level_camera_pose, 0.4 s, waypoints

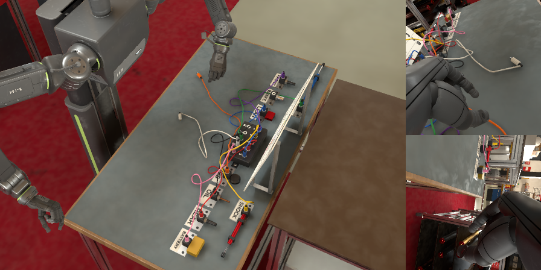R -505 1257 645, 14 71 -69, 98 0 19, 12, tips 13 22 105, 13 57 105, 6 36 62, -8 34 56, -18 33 50. L -9 1263 1311, -28 96 2, 4 0 100, 11, tips 12 -22 105, 13 -56 105, 5 -36 63, -9 -33 56, -18 -33 50. Base. Camera 1381, -2 78 63, 100 3 0
R374814411514571431598500519012t500500500i500500500m500500500r500500500l500500500 L498816578472596502504500600011t500500500i500500500m500500500r500500500l500500500 B500500500

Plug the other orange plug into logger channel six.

Rr500500499 L492820592486599508549500587011i499501500m500499500r500499500l500499500
